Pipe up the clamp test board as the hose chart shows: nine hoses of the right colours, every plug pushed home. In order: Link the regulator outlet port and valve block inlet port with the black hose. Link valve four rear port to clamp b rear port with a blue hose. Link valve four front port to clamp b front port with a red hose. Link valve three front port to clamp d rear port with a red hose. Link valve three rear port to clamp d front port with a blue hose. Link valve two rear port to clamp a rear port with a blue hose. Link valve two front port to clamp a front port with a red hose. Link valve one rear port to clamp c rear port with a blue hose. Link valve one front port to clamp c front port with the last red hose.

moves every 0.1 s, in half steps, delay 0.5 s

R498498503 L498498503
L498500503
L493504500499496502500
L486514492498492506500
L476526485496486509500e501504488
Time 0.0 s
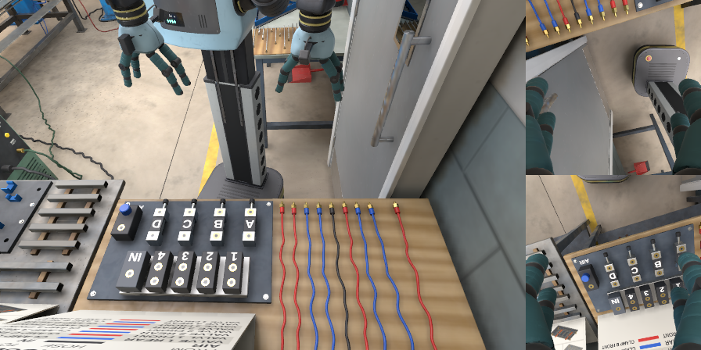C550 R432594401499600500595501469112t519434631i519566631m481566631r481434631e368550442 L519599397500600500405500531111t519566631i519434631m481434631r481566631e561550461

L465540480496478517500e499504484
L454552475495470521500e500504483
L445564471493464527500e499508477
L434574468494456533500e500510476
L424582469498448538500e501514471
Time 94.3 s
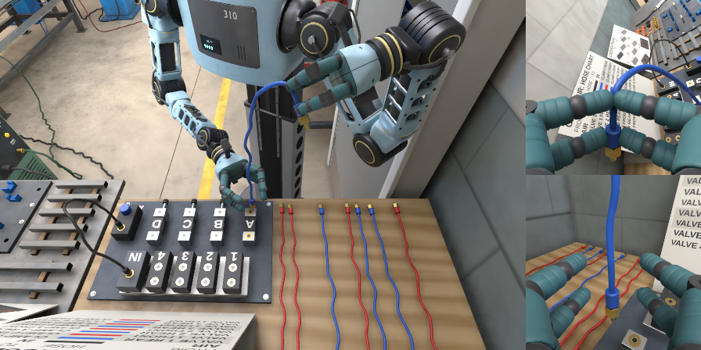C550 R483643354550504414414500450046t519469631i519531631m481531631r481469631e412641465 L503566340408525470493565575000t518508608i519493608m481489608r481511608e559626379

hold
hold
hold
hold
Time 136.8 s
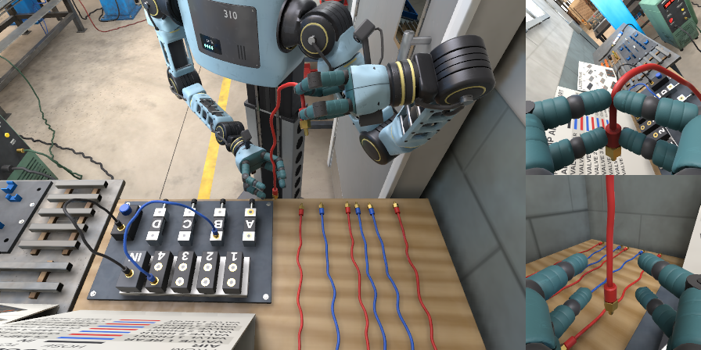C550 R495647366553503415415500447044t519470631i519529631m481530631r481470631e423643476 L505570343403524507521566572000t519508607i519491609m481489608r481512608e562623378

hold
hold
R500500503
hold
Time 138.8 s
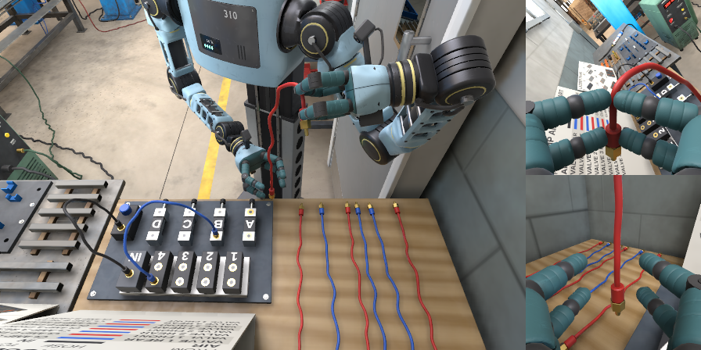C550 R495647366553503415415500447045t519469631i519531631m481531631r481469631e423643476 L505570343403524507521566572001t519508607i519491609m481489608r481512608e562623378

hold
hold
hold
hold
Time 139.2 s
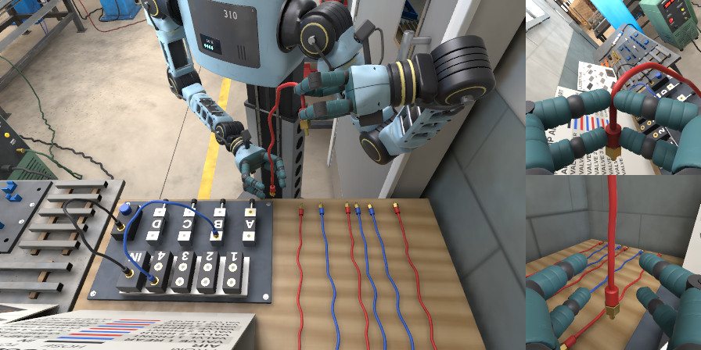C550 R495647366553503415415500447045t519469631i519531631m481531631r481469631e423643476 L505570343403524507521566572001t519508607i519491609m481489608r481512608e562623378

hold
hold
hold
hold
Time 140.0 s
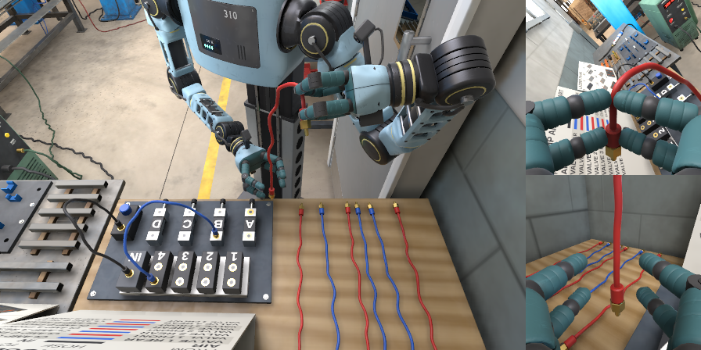C550 R495647366553503415415500447045t519469631i519531631m481531631r481469631e423643476 L505570343403524507521566572001t519508607i519491609m481489608r481512608e562623378

hold
Rt500506500i500495500m500495500r500505500
R498498503t500506500i500495500m500494500r500505500
Rt500506500i500495500m500494500r500505500
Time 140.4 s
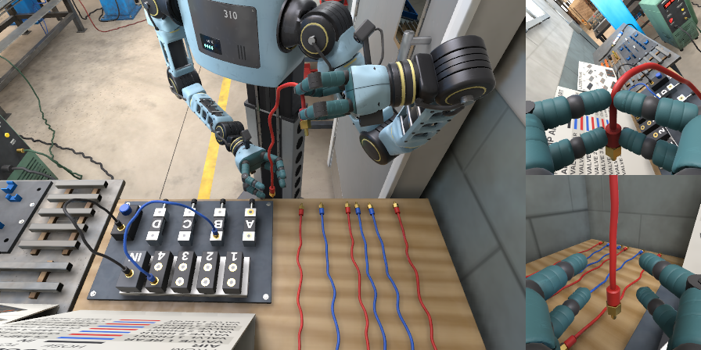C550 R495647366553503415415500447045t519469631i519531631m481531631r481469631e423643476 L505570343403524507521566572001t519508607i519491609m481489608r481512608e562623378

Rt500506500i500495500m500494500r500506500
Rt500506500i500495500m500494500r500505500
Rt500506500i500495500m500494500r500506500
Rt500506500i500495500m500494500r500505500
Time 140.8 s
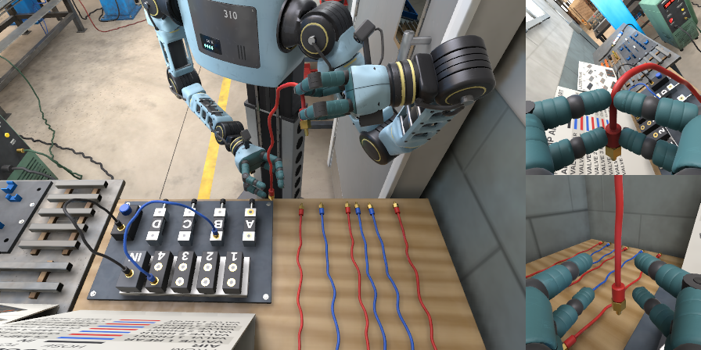C550 R495647366553503415415500447035t519475631i519526631m481526631r481474631e423643476 L505570343403524507521566572001t519508607i519491609m481489608r481512608e562623378

Rt500506500i500495500m500494500r500505500
Rt500506500i500495500m500494500r500505500
Rt500506500i500495500m500494500r500505500
Rt500506500i500495500m500494500r500506500
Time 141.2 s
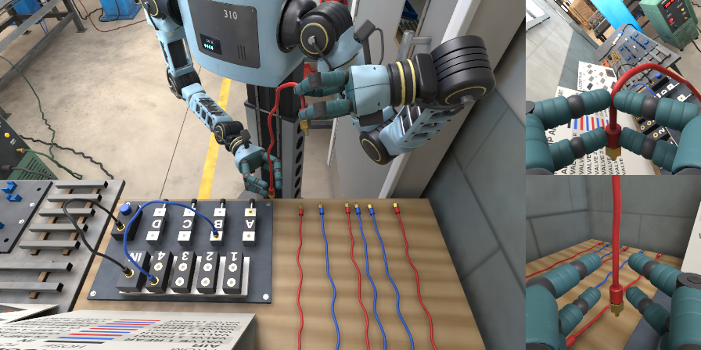C550 R495647366553503415415500447023t519481631i519521631m481520631r481479631e422643476 L505570343403524507521566572001t519508607i519491609m481489608r481512608e562623378

Rt500506499i500495500m500499499r500500499
Rt500507499i500495500r500500499
Rt500507499i500494500
Rt500503498i500497498m500496498r500503499
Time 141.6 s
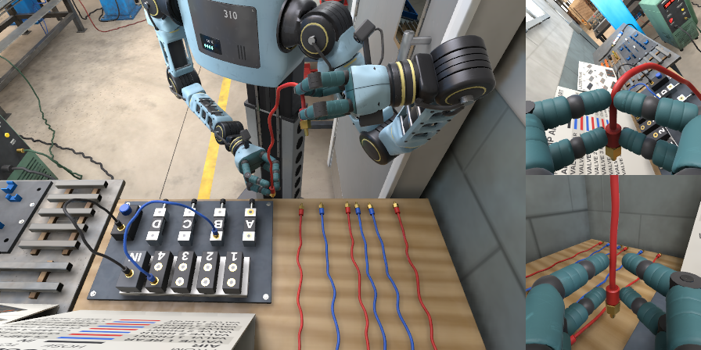C550 R495647366553503415415500447009t519490632i519515631m481513632r481485631e422643476 L505570343403524507521566572001t519508607i519491609m481489608r481512608e562623378

Rt500509495i500488495m500488496r500511496
Rt500514493i500481491m500481492r500518493
Rt500516492i500477489m500478490r500522490
hold
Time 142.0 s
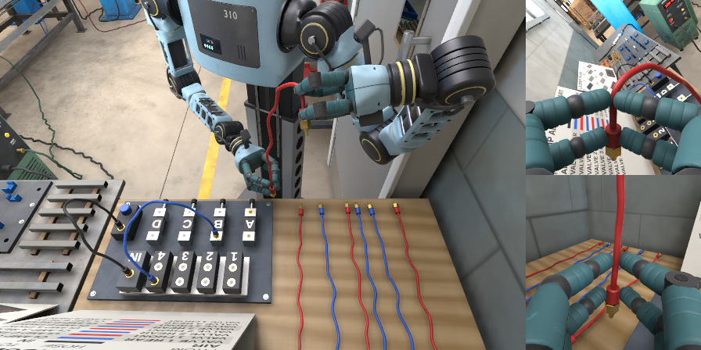C550 R495647366553503415415500447004t518493633i519513632m481513632r481485631e422643476 L505570343403524507521566572001t519508607i519491609m481489608r481512608e562623378

Rt500516492
R495500504 L492508494502500501500
R488502506 L479526478506498502500
R480504511500502500500 L466548459511498505500
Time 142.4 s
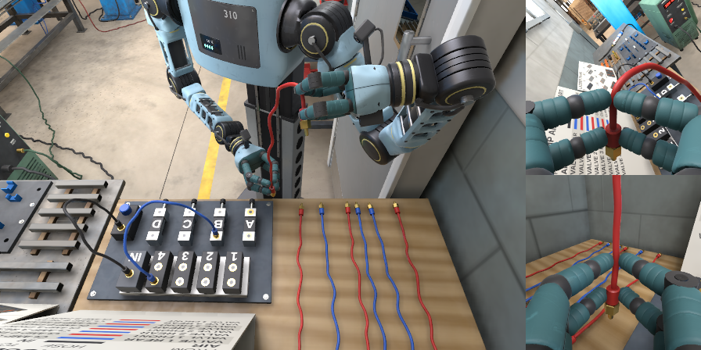C550 R495647366553503415415500447003t518493632i519512632m481511631r481487631e422643476 L505570343403524507521566572001t519508607i519491609m481489608r481512608e562623378

R472506512500504500500 L453568442515498506500
R466508513498506499500 L441584431519496508500
R461508514497508500500 L431596424521494508500
R458512514497510500500 L424606424525494510500
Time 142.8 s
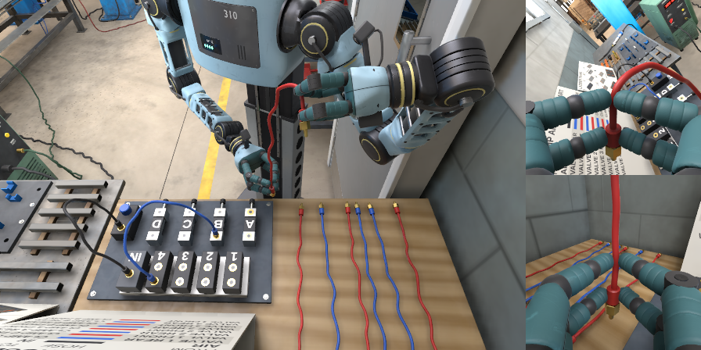C550 R495647366553503415415500447003t518493632i519512632m481511631r481488631e422643476 L505570343403523507521566572001t519508607i519491609m481489608r481512608e562623378

R456512513497510500500 L416612428526492508500
R455512512497512500500 L411616435526490508500
R453512511497512500500 L408616443527490507500
R453512508499514502500 L404618452529488508500
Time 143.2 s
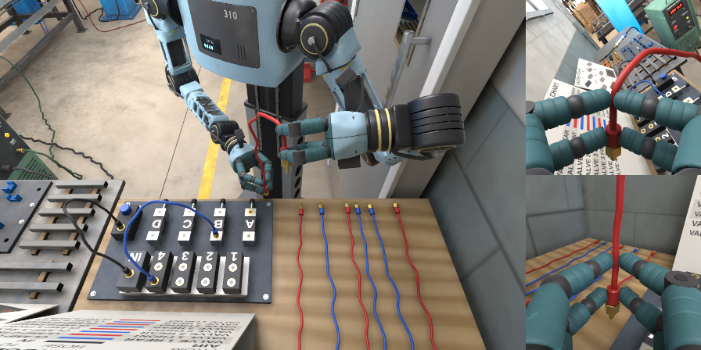C550 R491648368552503414414500448003t518493632i519512632m481511631r481488631e421642479 L498580334402519508518561577001t519508607i519491609m481489608r481512608e558627380

R452512505499514502500 L402620462530486506500
R452514503498514503500 L397620476530486506500
R451514500496516502500 L393618488529484504500
R451514497496516502500 L388614502529484504500
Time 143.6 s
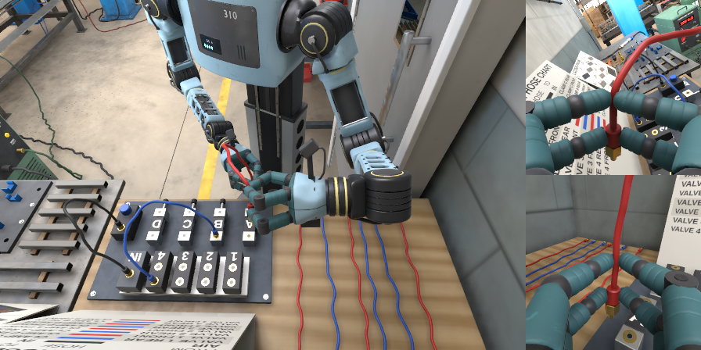C550 R483650369547502412412499453003t518493632i519512632m481511631r481488631e421642485 L484599320401512508513549586001t519508607i519491609m481489608r481512608e551631381

R452514495498518503500 L386612515529482504500
R456516493497518505500 L388604526528482505500
R460514491497518505500e546494508 L392596539525482503500
R465514490497516505500e545496502 L398582543523482502500
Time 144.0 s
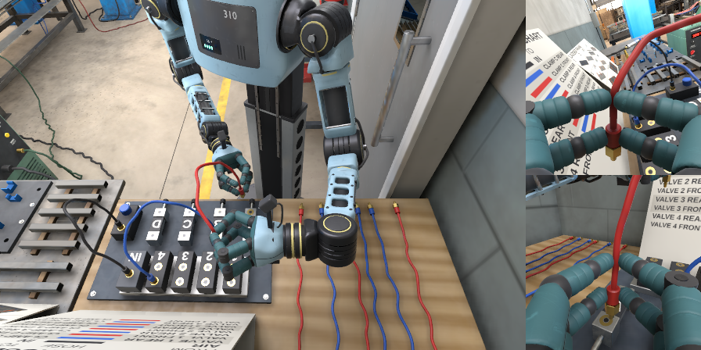C550 R474653370539502408408497461003t518493632i519512632m481511631r481488631e423641490 L466621312400505503504532595001t519508607i519491609m481489608r481512608e540635383

R471512489498514503500e538496498 L407568545519484501500
R477512491499510504500e531498495 L417554542517486500500
R483512493500508503500e525498496 L426542536513488499500
R487510494500506503500e518498495 L436530528508490499500
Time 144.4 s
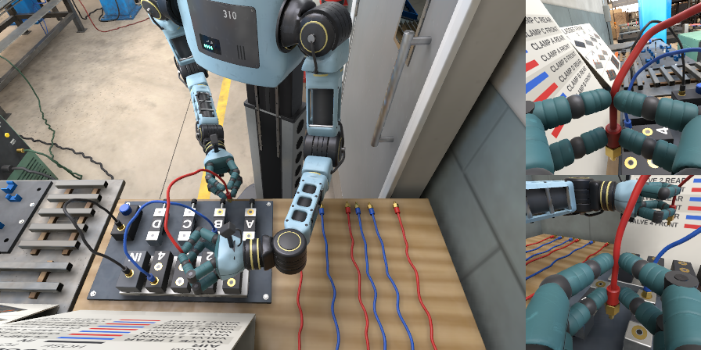C550 R465655368529500404405495471003t518493632i519512632m481511631r481488631e428640493 L447640314400502494495515599001t519508607i519491609m481489608r481512608e529639388

R492506497e513500495 L447520519
R496504499499504502500e508500496 L463510511503496500500
R499504502500502500500e504500498
hold
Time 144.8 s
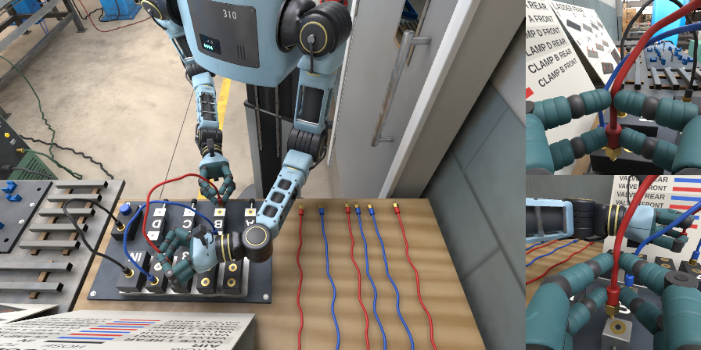C550 R460658366522500403403492478003t518493632i519512632m481511631r481488631e434639493 L431651321401502486486504599001t519508607i519491609m481489608r481512608e520641396

hold
hold
hold
hold
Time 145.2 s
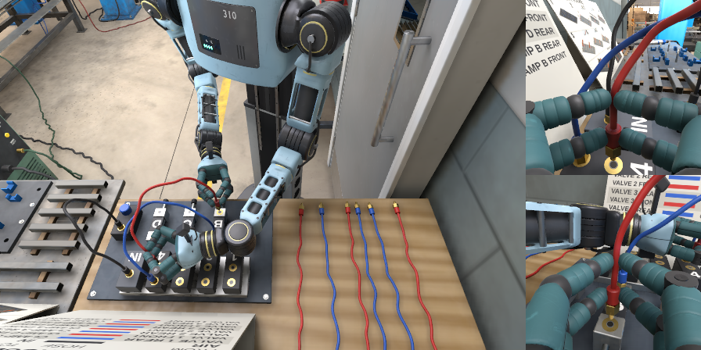C550 R459659366520500402402491480003t518493632i519512632m481511631r481488631e437639493 L422655323402503482482501598001t519508607i519491609m481489608r481512608e514641399

L502500501
hold
hold
L502498501
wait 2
R500502500
R500504500503500500500
R500506500
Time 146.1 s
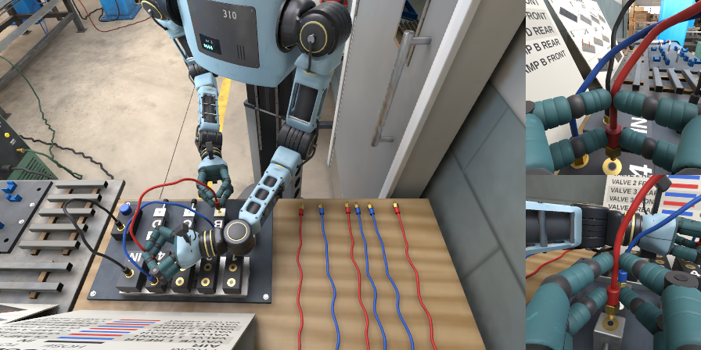C550 R459659366520500402402492480002t518493632i519512632m481511631r481488631e437639493 L422655323402503482482501598001t519508607i519491609m481489608r481512608e513641399

R502506501
R502508501
R502508501
R500508503
R499508502
hold
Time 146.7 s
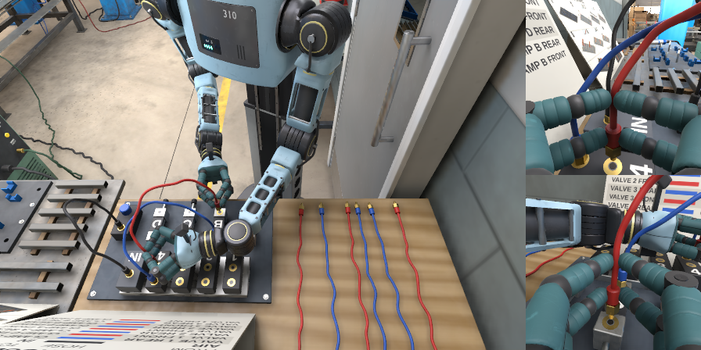C550 R459660365520501402402492480002t518493632i519512632m481511631r481488631e437639492 L422655323402503482482501598001t519508607i519491609m481489608r481512608e514641399

hold
hold
L502502501t500494497i500511491m500510493r500490494
L503504500t500496498i500509493m500508495r500492496
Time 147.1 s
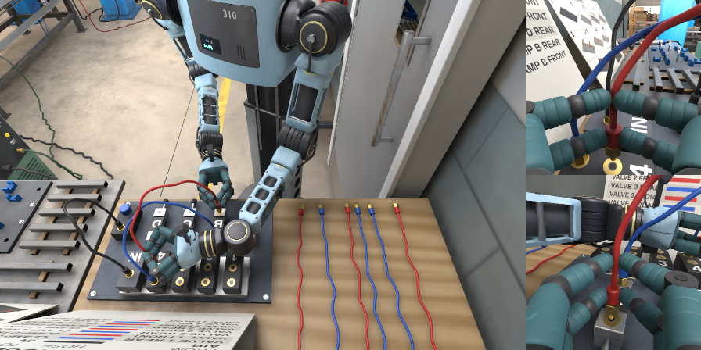C550 R459661365520501402402492480002t518493632i519512632m481511631r481488631e438639492 L422655323402503482482501598001t519508607i519491609m481489608r481512608e514641399

L502506501i500507494m500506496r500494496
L502506501t500497499i500507495m500505497r500495497
L500506503i500506495
L502506501t500498499i500505496m500504497r500496498
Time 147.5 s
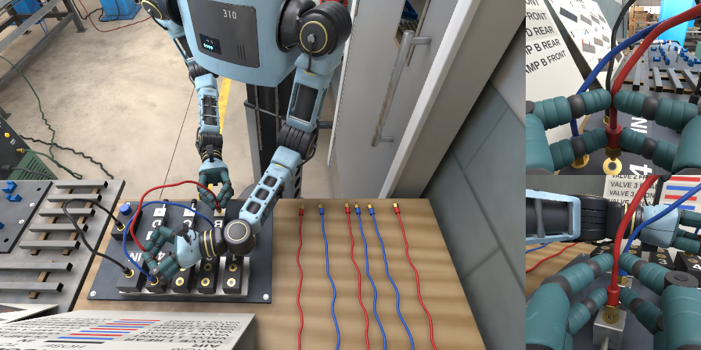C550 R459662365520501402402492480002t518493632i519512632m481511631r481488631e438639492 L422655323402503482482501598001t519508607i519491609m481489608r481512608e514641399

L502506501t500498499
L502506501m500504497
L499506502m500504498r500497499
L499506502
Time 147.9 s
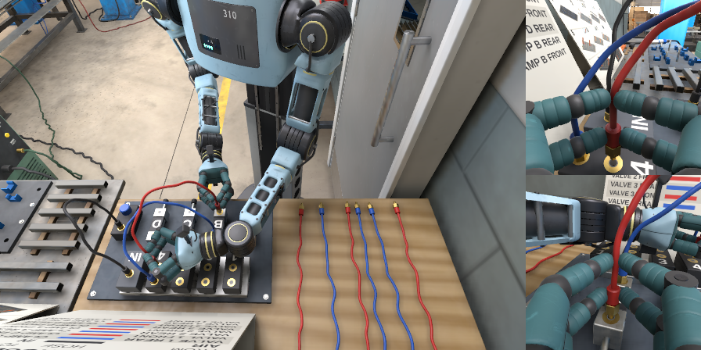C550 R459662365520501402402492480002t518493632i519512632m481511631r481488631e438639492 L423656323402503482482501598001t519508608i519490610m481488609r481512608e513641399

Lt500499500i500505497
hold
L500502503m500503498
Li500505496
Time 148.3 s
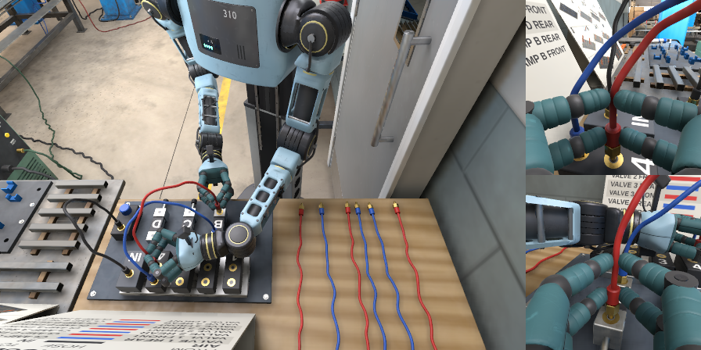C550 R459662365520501402402492480002t518493632i519512632m481511631r481488631e438639492 L423658323402503482482501598001t519508608i519490610m481487609r481512608e513641398

hold
hold
hold
R500502503t500523487i500468481m500469482r500530483 L500502500t500495497i500510492m500508494r500492495
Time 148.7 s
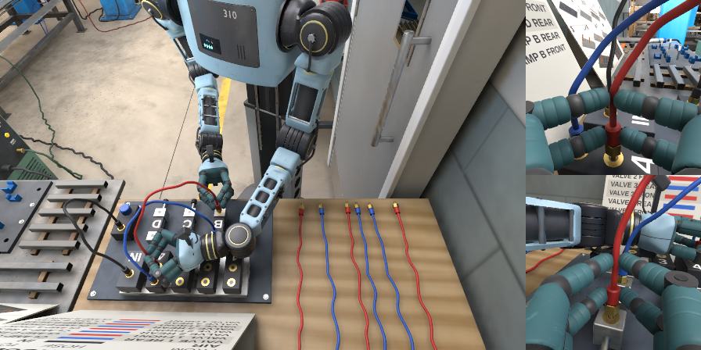C550 R459662365520501402402492480002t518493632i519512632m481511631r481488631e438639492 L423658323402503482482501598002t519508608i519490611m481488609r481512609e513641398

R500506503t500530480i500459470m500460470r500539472 L500506500t500491493i500516486m500515488r500486489
R500510503t500530479i500459469m500459469r500540471 L500510500t500488490i500521479m500520482r500481483
R499512502 L500512500
R499516502 L499516502t500488490
R499520502 L497518500
R500522500 L497522500
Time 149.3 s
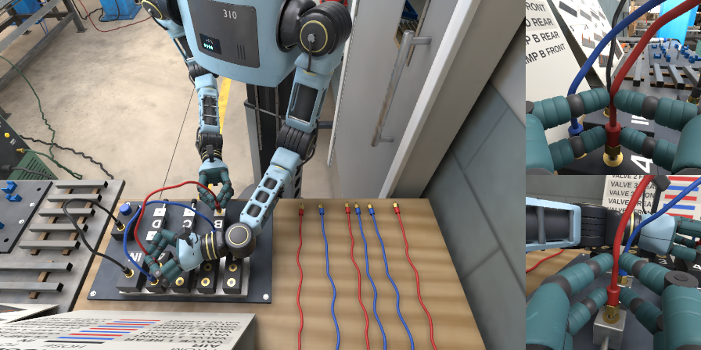C550 R459662365520501402402492480002t518493632i519512632m481511631r481488631e438639492 L423659323402503482482501598002t519508608i519490611m481487609r481512609e513641398

R498524499 L497524500
R498524499 L498526499
R497524498
hold
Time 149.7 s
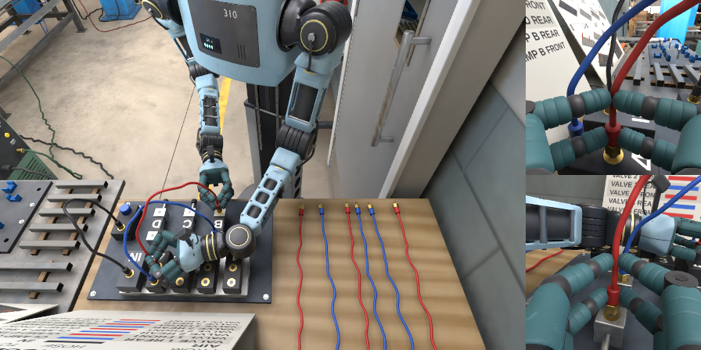C550 R459663366520500402402492480002t518493632i519511631m481511631r481489631e438639491 L422660323402503482482501598000t519507607i519491610m481489608r481511608e512640398

hold
R498510499 L496510499
R498504499 L496504499
R498502499 L496502499
